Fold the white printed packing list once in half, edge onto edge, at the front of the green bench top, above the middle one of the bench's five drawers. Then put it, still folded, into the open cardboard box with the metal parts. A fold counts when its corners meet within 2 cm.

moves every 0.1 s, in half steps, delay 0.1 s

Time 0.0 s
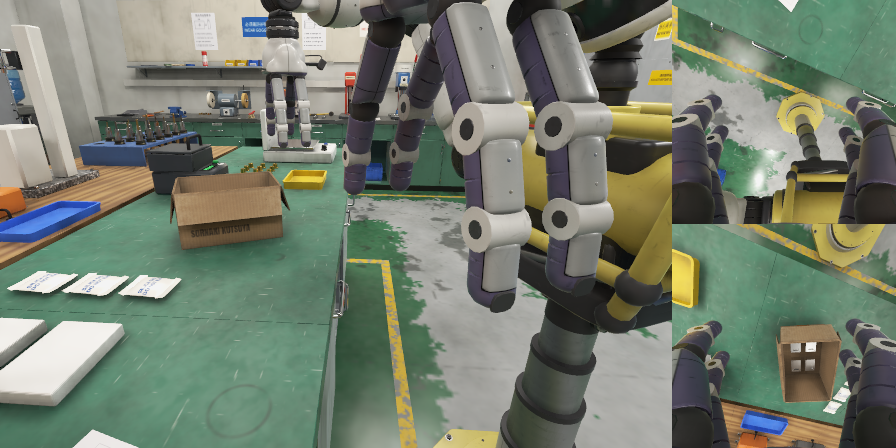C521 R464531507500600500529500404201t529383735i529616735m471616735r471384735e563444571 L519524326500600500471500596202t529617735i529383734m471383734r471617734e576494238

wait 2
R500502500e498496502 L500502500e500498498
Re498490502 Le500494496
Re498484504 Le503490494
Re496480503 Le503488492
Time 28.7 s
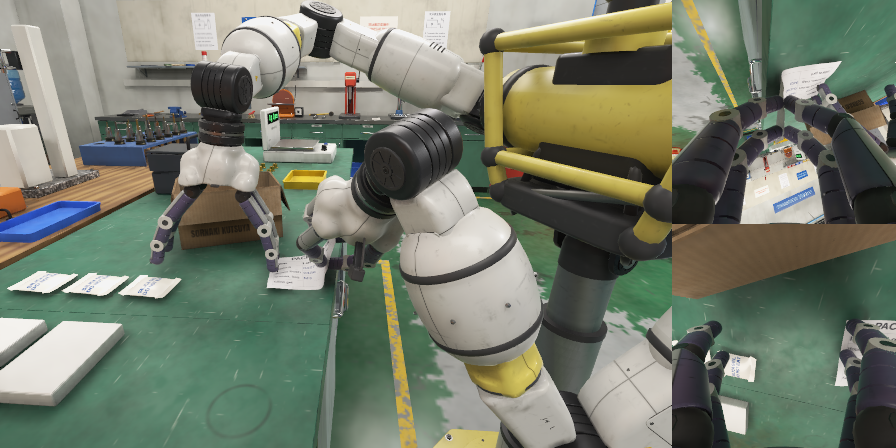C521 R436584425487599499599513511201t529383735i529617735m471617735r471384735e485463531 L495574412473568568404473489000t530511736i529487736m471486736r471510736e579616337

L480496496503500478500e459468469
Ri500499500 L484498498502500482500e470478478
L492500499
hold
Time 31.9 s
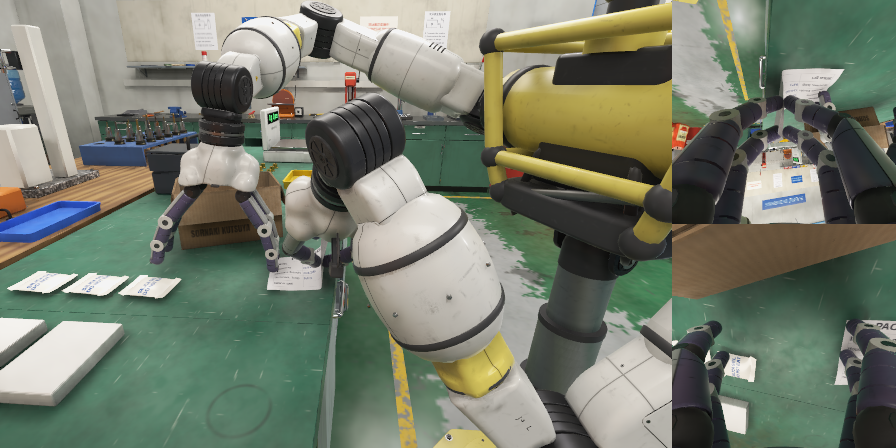C521 R436584425487599499599513511201t529383735i529617734m471617735r471384735e485463531 L491573411486571569401491489000t530511736i529487736m471486736r471510736e569609330

hold
hold
hold
Rm500501500
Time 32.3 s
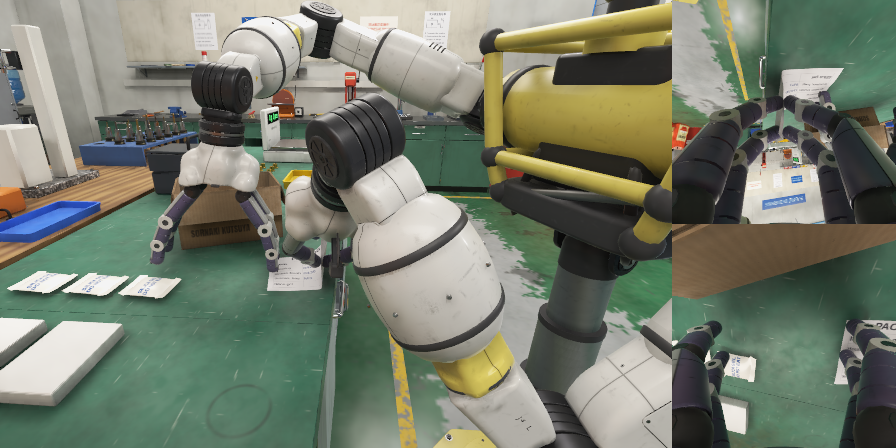C521 R436584425487599499599513511201t529383735i529617734m471617734r471384735e485463531 L491573411486571569401491489000t530511736i529487736m471486736r471510736e569609330

hold
hold
Ri500499501
hold
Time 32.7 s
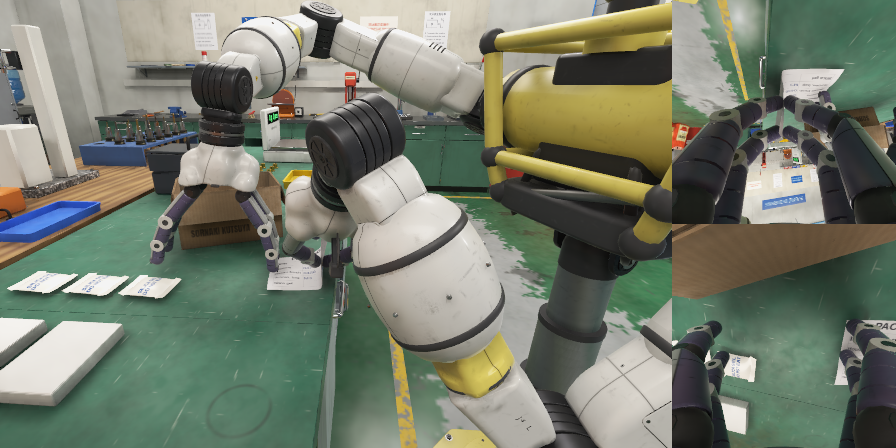C521 R436584425487599499599513511201t529383735i529617734m471617735r471384735e485463531 L491573411486571569401491489000t530511736i529487736m471486736r471510736e569609330

hold
Rm500499500
hold
hold
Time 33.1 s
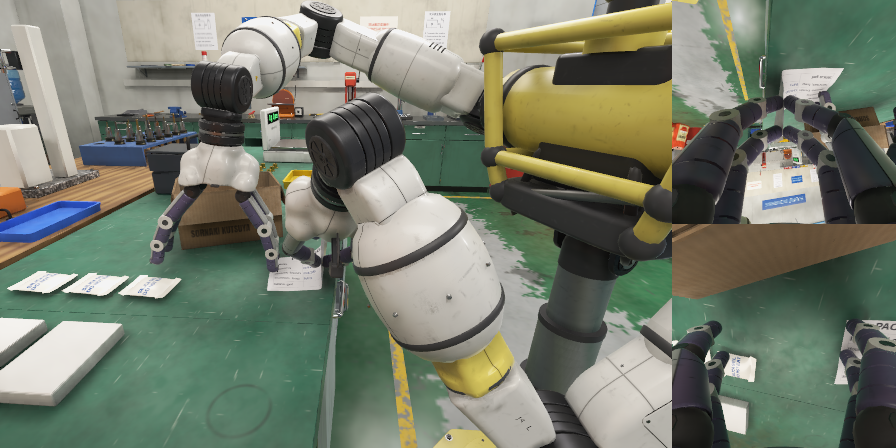C521 R436584425487599499599513511201t529383735i529617735m471617735r471384735e485463531 L491573411486571569401491489000t530511736i529487736m471486736r471510736e569609330

hold
Ri500499500m500501500
hold
hold
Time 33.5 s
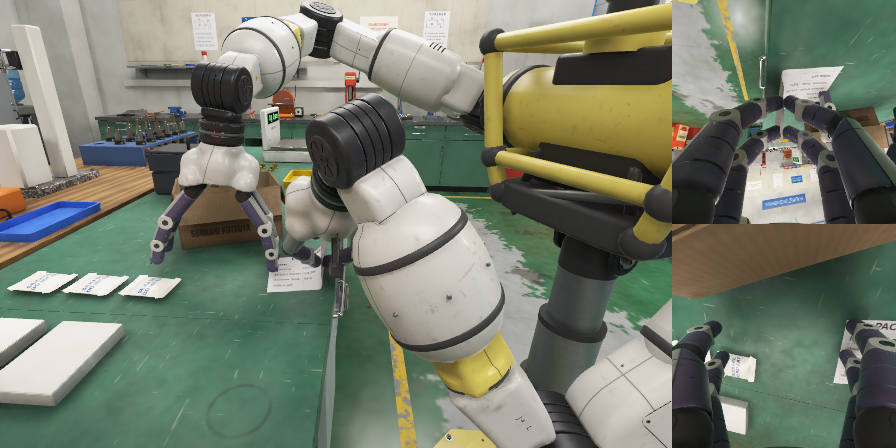C521 R436584425487599499599513511201t529383735i529617735m471616734r471384735e485463531 L491573411486571569401491489000t530511736i529487736m471486736r471510736e569609330

hold
hold
hold
L496500502501500494500e491490491
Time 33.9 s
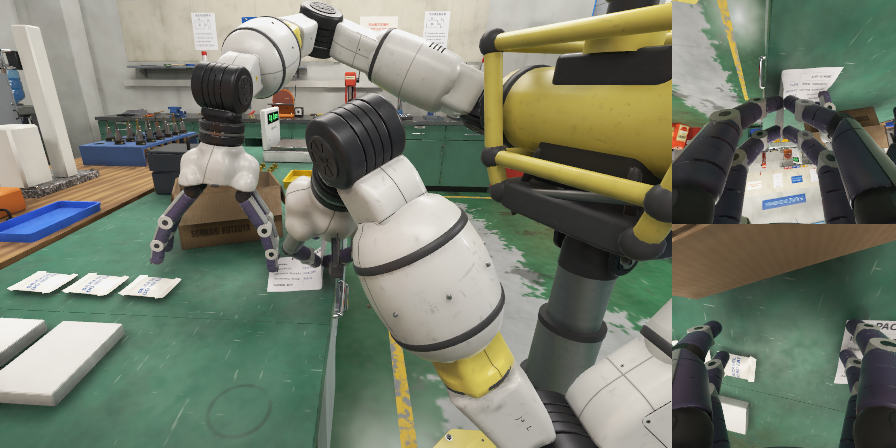C521 R436584425487599499599513511201t529383735i529617735m471617735r471384735e485463531 L491573411486571569401491489000t530511736i529487736m471486736r471510736e569609330

L490500501502500486500e480482481
L482500498502500480500e469472472
L478502497503500474500e466468466
L476502495504500470500e464462461
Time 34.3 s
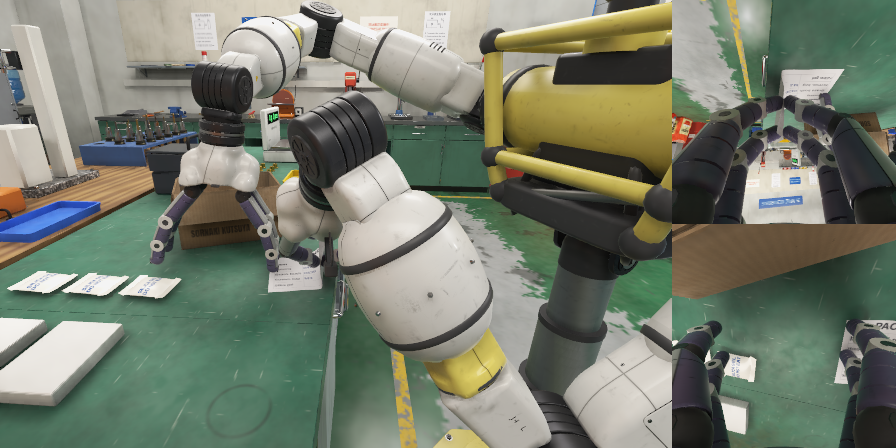C521 R436584425487599499599513511201t529383735i529617735m471617735r471384735e485463531 L490573411492571570401500489000t530511736i529487736m471486736r471510736e565606327

L474504495504500468500e465460459
L472504495506500468500e466462462
L472506497506500468500e470462464
L474508495506498468500e472464464
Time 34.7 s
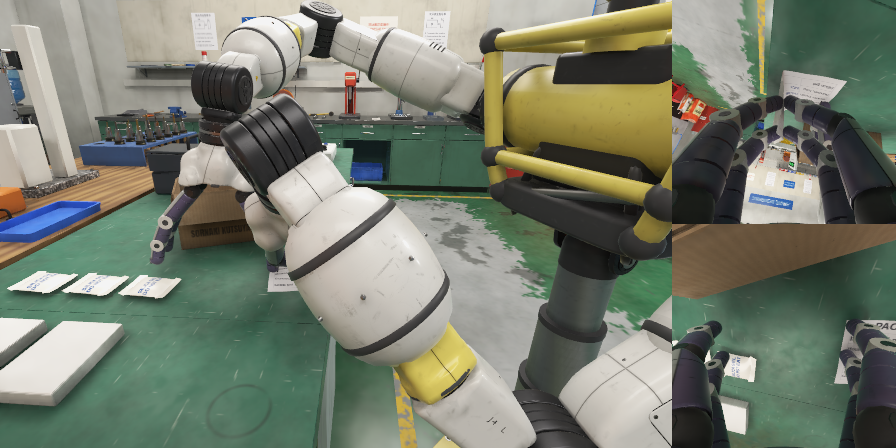C521 R436584425487599499598513511201t529383735i529617735m471617735r471384735e485463531 L486573411509569571403523490000t530511736i529487736m471486736r471510736e557597319

L476510495504498468500e476466467
L478512495504498470500e478466467
L478510497503498474500e482468470
Ri500498500 L482508496505498478500e485474478
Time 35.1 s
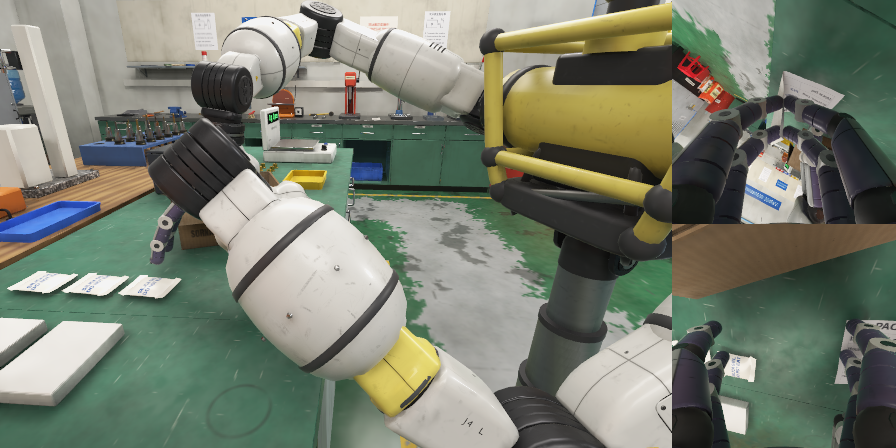C521 R436584425487599499599513511201t529383735i529617735m471617735r471384735e485463531 L481575410526563573412546491000t530511736i529487736m471486736r471510736e551588313

L486508496504498482500e490482485
L488508499501498488500e494486485
Rm500499500 L492506499501498492500e496488485
L496502500
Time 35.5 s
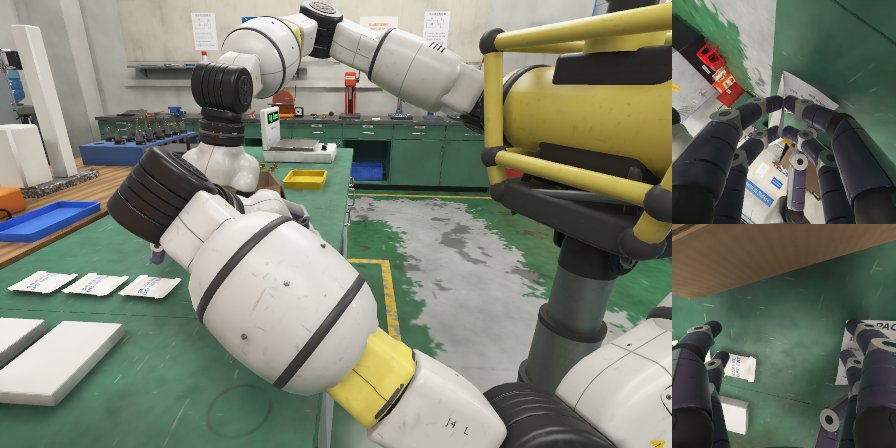C521 R436584425487599499599513511201t529383735i529616734m471617734r471384735e485463531 L478577410535557575420559492000t530511736i529487736m471486736r471510736e547583309

Ri500500501
hold
hold
L500500500500498500500
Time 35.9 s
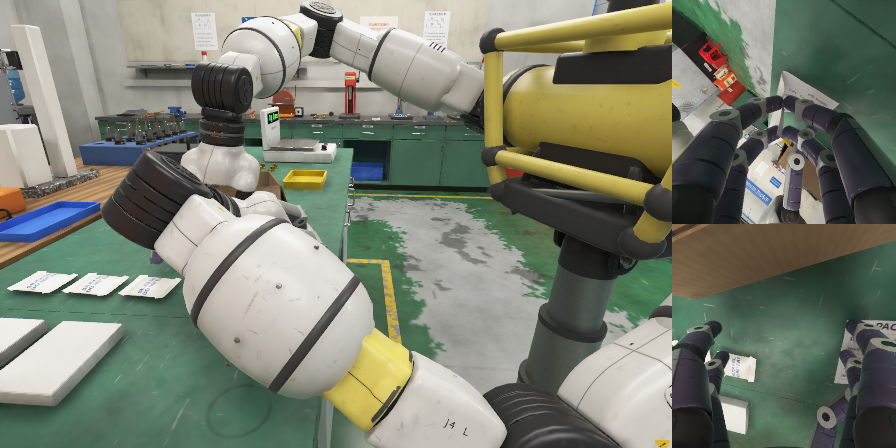C521 R436584425487599499598513511201t529383735i529616735m471617734r471384735e485463531 L478577410535556575421560492000t530511736i529487736m471486736r471510736e547582308

hold
L500504500501500494500e497494496
L500506502501500490500e493488493
L496508500502500486500e491484491
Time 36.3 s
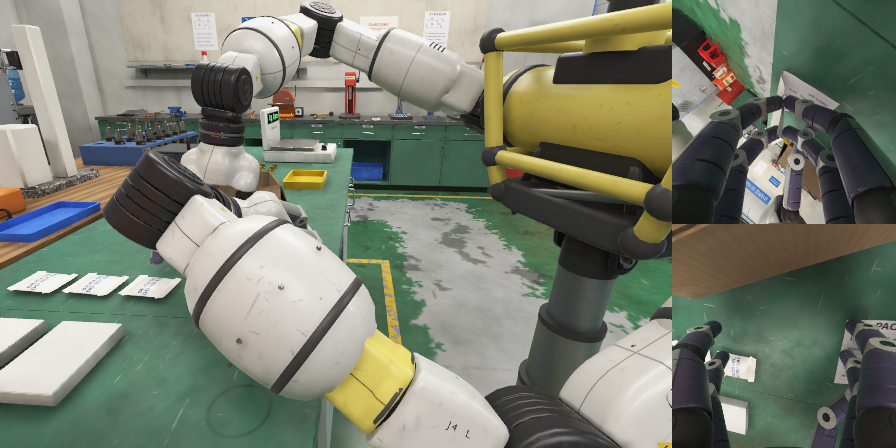C521 R436584425487599499598513511201t529383735i529616735m471617734r471384735e485463531 L478577410535556575421561491000t530511736i529487736m471486736r471510736e547582308

L494506499502500486500e489484493
Ri500500499 L492506499501500488500e489484493
L492506499501500490500e493486491
Ri500501499 Le497490492
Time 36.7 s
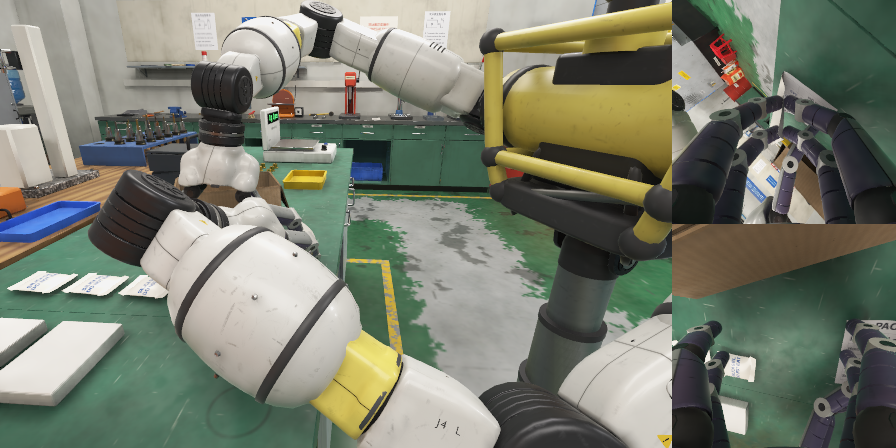C521 R436584425487599499599513511201t529383735i529616735m471617734r471384735e485463530 L477578410541551575428569492000t530511736i529487736m471486736r471510736e545579306

hold
Rm500500501
hold
Ri500500501
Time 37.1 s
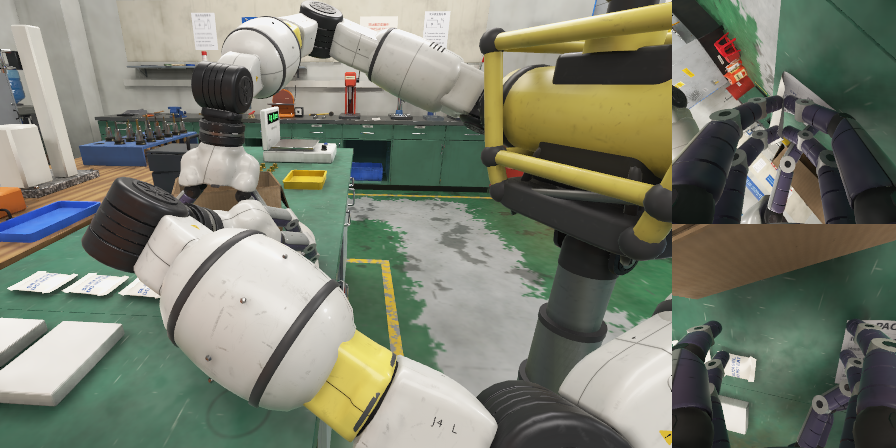C521 R436584425487599499598514511201t529383735i529617734m471617734r471384735e485463531 L477578410542550576430571493000t530511736i529487736m471486736r471510736e545577305

hold
R500500500
R500498500m500499500
R500494500e502500504
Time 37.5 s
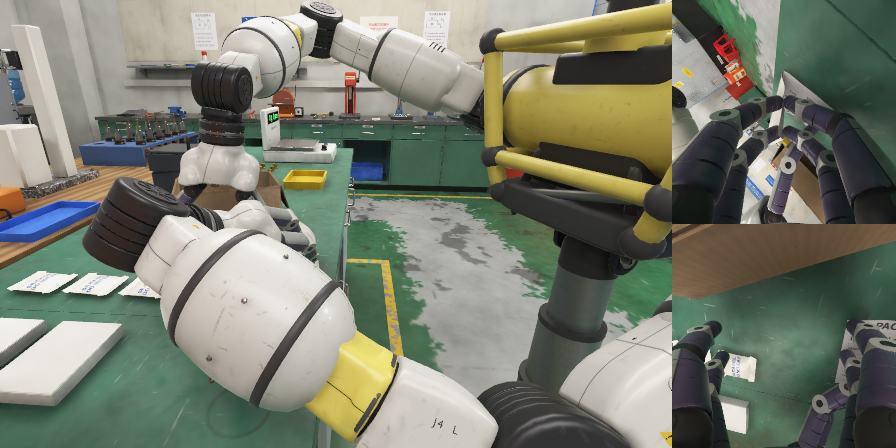C521 R436584425487599499598513511201t529383735i529617735m471617735r471384735e485463531 L477578410542550576429570492000t530511736i529487736m471486736r471510736e545578305

R500488500e502500504
R502486500
R502486498
R500492498
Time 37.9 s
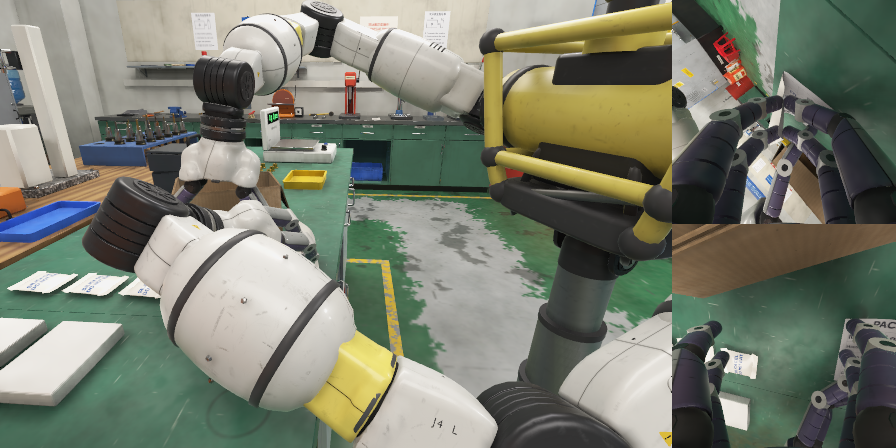C521 R436581425485599499598515511201t529383735i529617735m471616735r471384735e486463532 L477578410542550576429570492000t530511736i529487736m471486736r471510736e545578305

hold
R500500502
hold
hold
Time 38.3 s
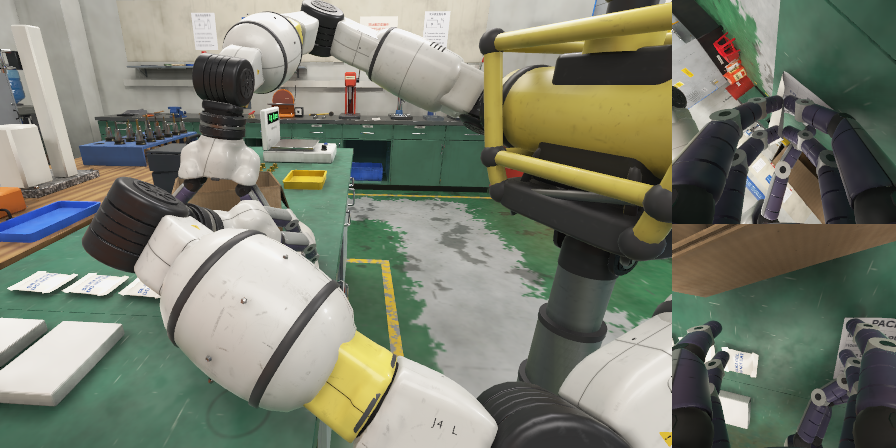C521 R436581425486599499598515511201t529383735i529617735m471616735r471384735e486462532 L477578410542550576429570492000t530511736i529487736m471486736r471510736e545578305

hold
R498494502
R498484504
R498476504
R498472502
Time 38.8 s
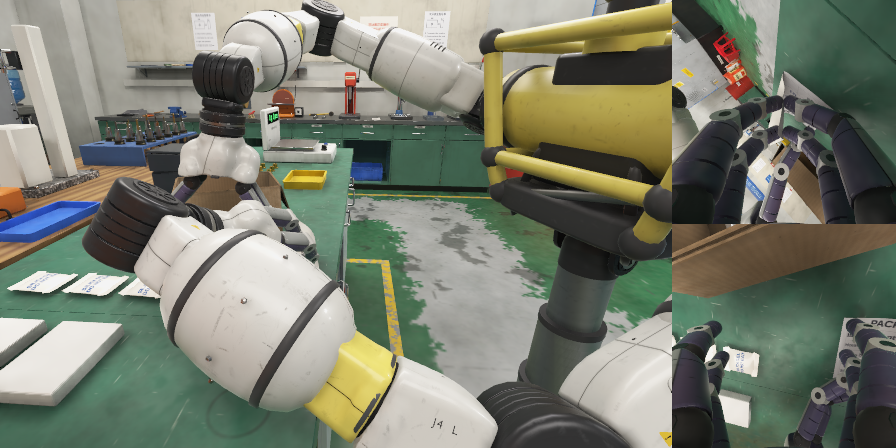C521 R436579425485599499598515511201t529383735i529617735m471616735r471384735e487462532 L477578410542550576429570492000t530511736i529487736m471486736r471510736e545578305

R498470502
R498468502500500502500e505490507
R498466504e507490509
R500462504e509486507
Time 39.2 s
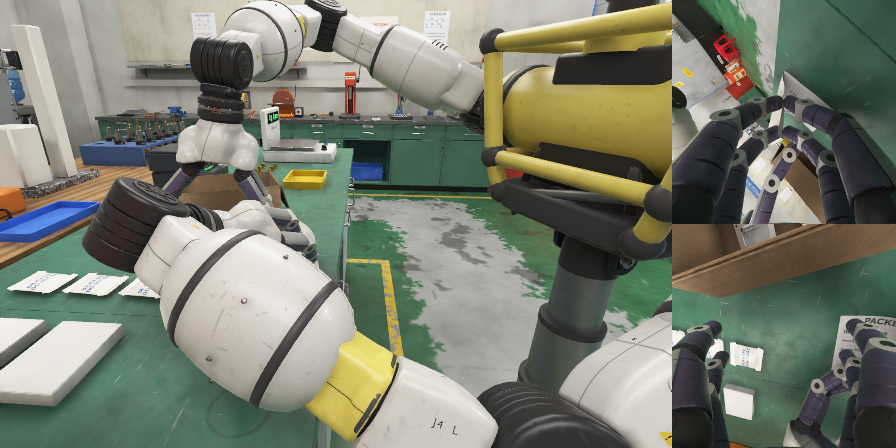C521 R435573425485599498598515511201t529383735i529617735m471616735r471384735e488459533 L477578410542550576429570492000t530511736i529487736m471486736r471510736e545577305

R502458500500500502500e511482505
R506454499502500504500e513478506
R514456502502500504500
R518454502500500504500
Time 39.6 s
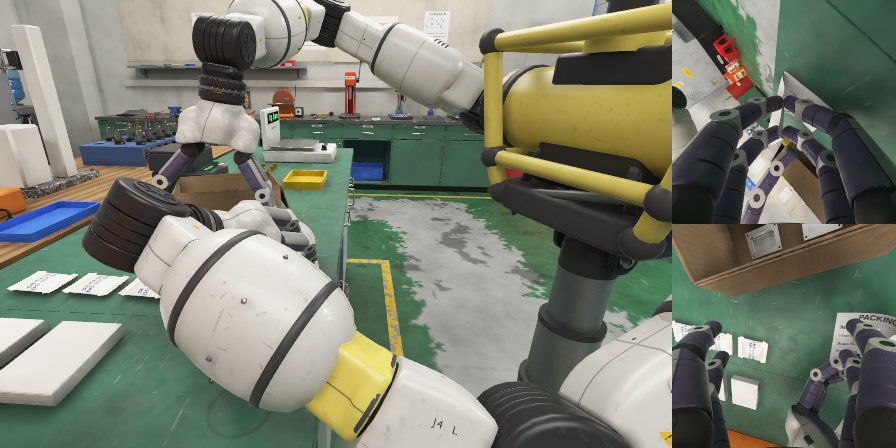C521 R435564426483598498598517511201t529383735i529617735m471616735r471384735e491455535 L477578410542550576429570492000t530511736i529487736m471486736r471510736e545578305

R520456502500500504500
R526462501500500504500
R532474500501500506500e513482512
R540480501501500506500
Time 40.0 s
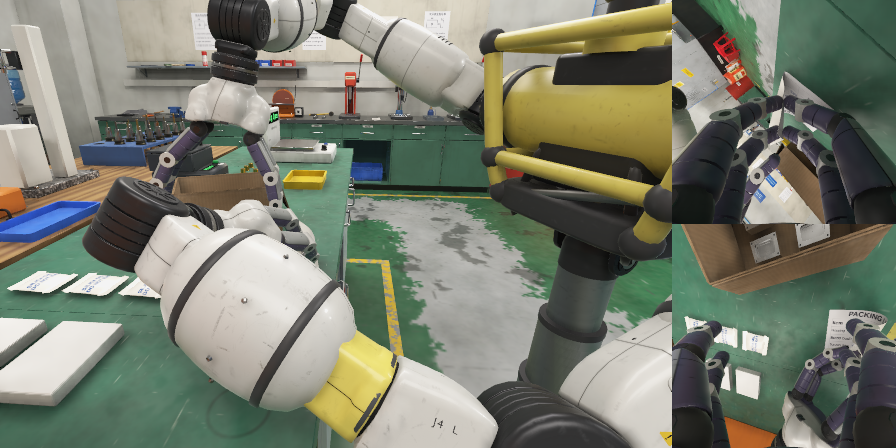C521 R440555426479598497597521511201t529383735i529617735m471616735r471384735e495450538 L477578410542550576429570493000t530511736i529487736m471486736r471510736e545578305

R548486502500500504500
R556488501500500504500
R557492499499500506500e517484510
R557498497500500504500e511488505
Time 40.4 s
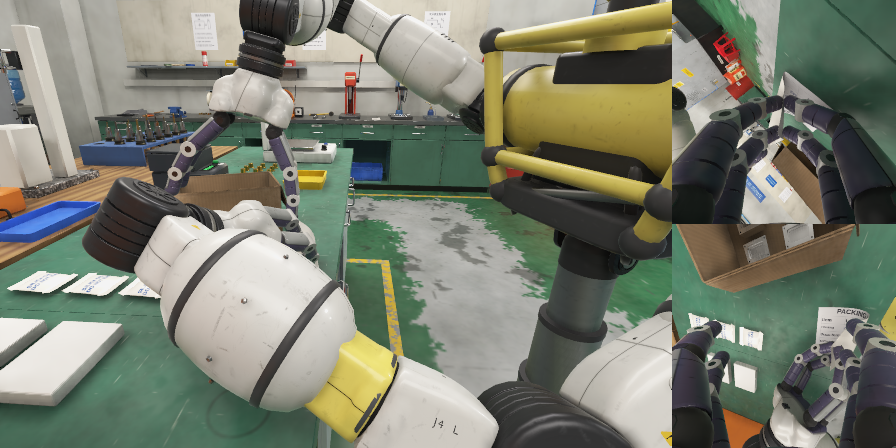C521 R449551426473596497596527510201t529383735i529617735m471616735r471384735e498445541 L477579410542550576429570492000t530511736i529487736m471486736r471510736e545577305

R555506495500498502500e508488499
R555512493500498502500e505486493
R549518492500500502500e503490490
R537520492500500504500e499496488
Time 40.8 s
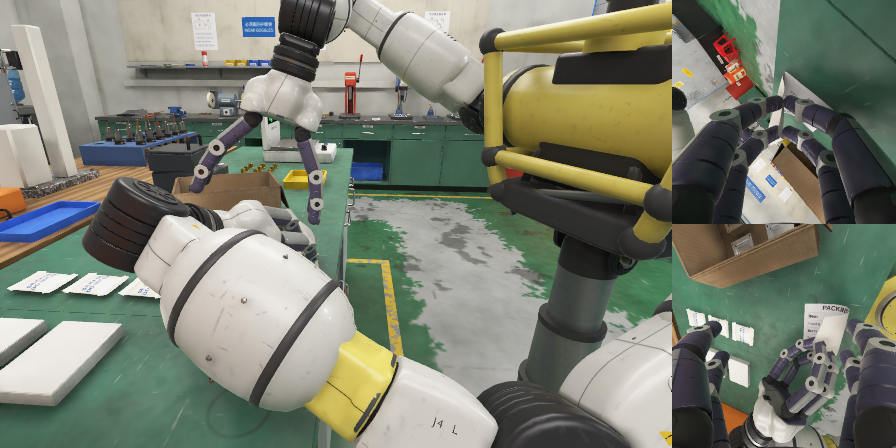C521 R461552425469595497594531511201t529383735i529617735m471616735r471384735e501442541 L477578410542550576429570492000t530511736i529487736m471486736r471510736e545577305

R523532493
R509540491500498500500
R495542491500498500500
R485534494
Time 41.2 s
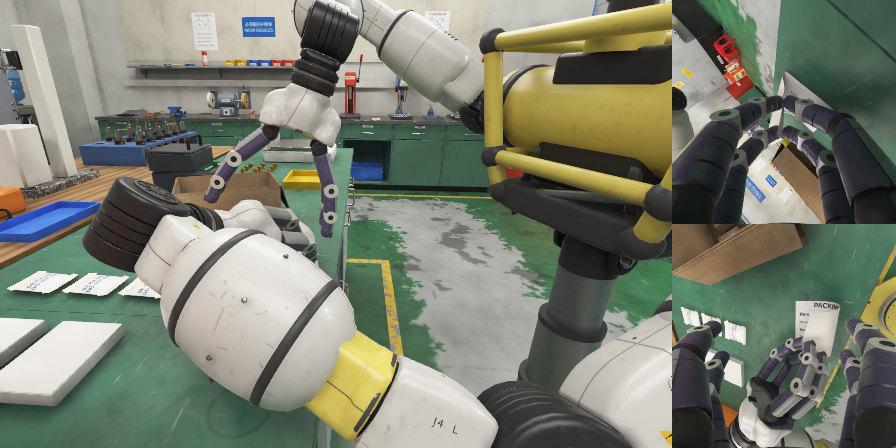C521 R467558423466594497593534510201t529383735i529617735m471616735r471384735e500441538 L477578410542550576429570492000t530511736i529487736m471486736r471510736e545577305

R476528499
R470524500e486522498
R470524498e486522498
R476526495e487518494
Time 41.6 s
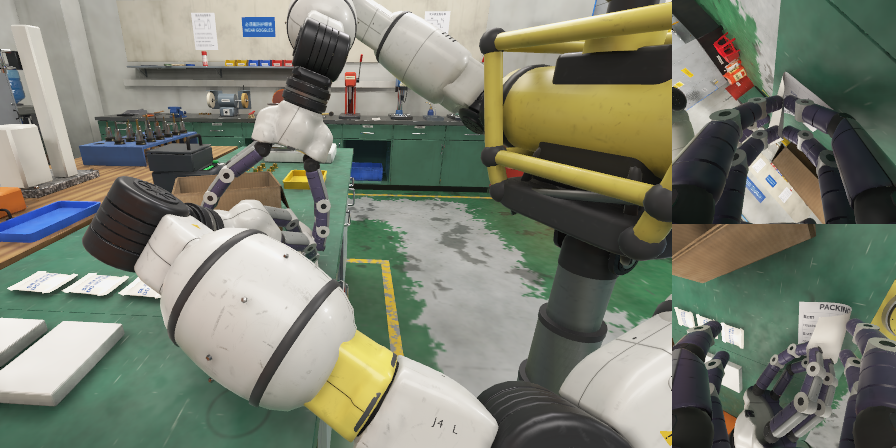C521 R462565423466594497593534511201t529383735i529617735m471616735r471384735e497444536 L477578410542550576429570492000t530511736i529487736m471486736r471510736e545577305

R486526496e489512493
R494524497e491510493
R500524500e495510495
R502520502e496508498
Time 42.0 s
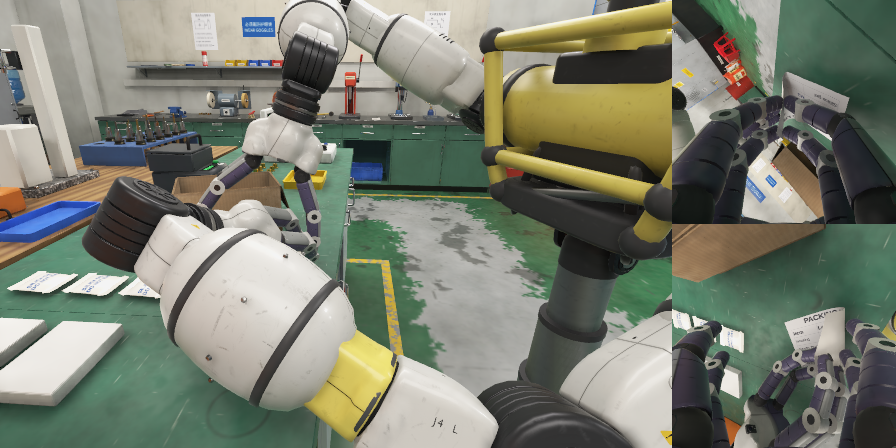C521 R458570422466594497593534511201t529383735i529617735m471616735r471384735e494448534 L477578410542550576429570492000t530511736i529487736m471486736r471510736e545577305

R502510502e498504500
hold
hold
hold
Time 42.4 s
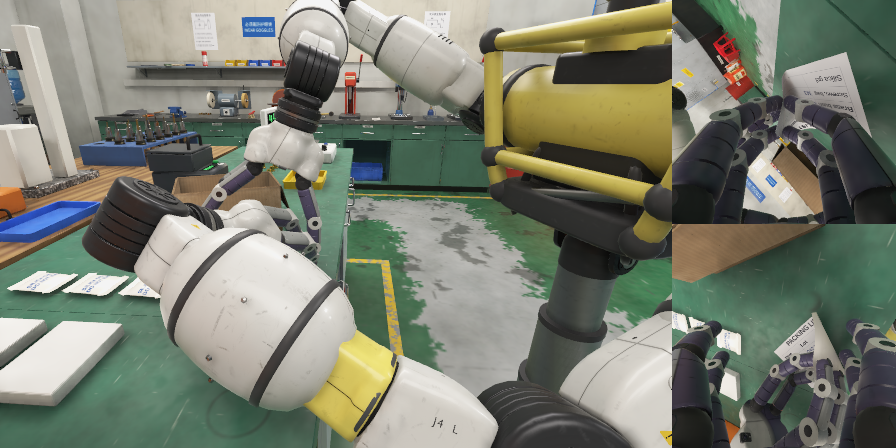C521 R459573422466594496593534511201t529383735i529617735m471616735r471384735e494449534 L477578410542550576429570492000t530511736i529487736m471486736r471510736e545577305

R502486502
R505472505
R507462505
R507460507e514486514
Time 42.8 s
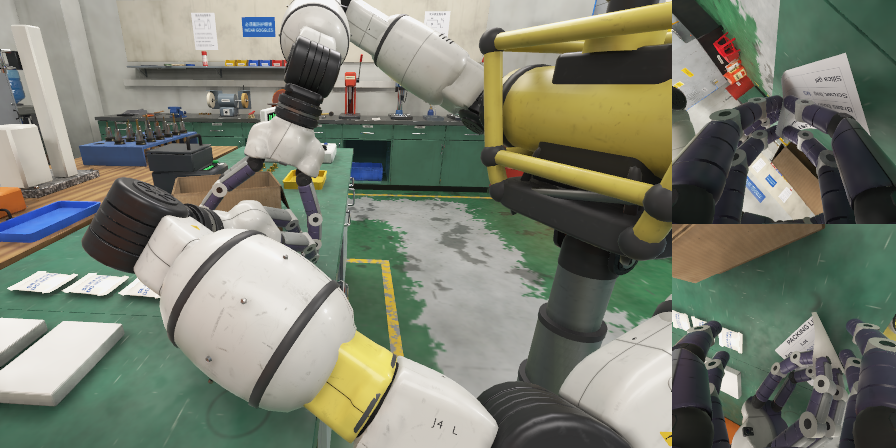C521 R459570423466594496593535511201t529383735i529617735m471616735r471384735e495447535 L477578410542550576429570492000t530511736i529487736m471486736r471510736e545577305

R503452510e516488518
R499446512e518486520
R496440514500502498500e520482521 L504496500499500508500e503494478
R496438516502502496500e521484523 L510492501498500516500e505490456
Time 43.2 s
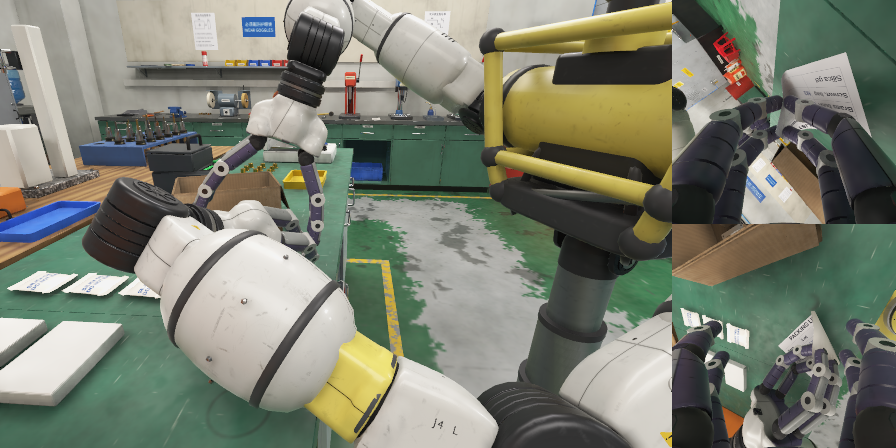C521 R460560425466594496593535511201t529383735i529617735m471616735r471384735e499444540 L477578410542550576429570492000t530511736i529487736m471486736r471510736e545578305

R492452515502500496500 L516486500497500522500e510496453
R482472516503500494500 L520486500497500526500e515506461
R457488509501500492500 L520486502498500530500e520512466
R435494502501502490500 L522488503498500532500e522514468
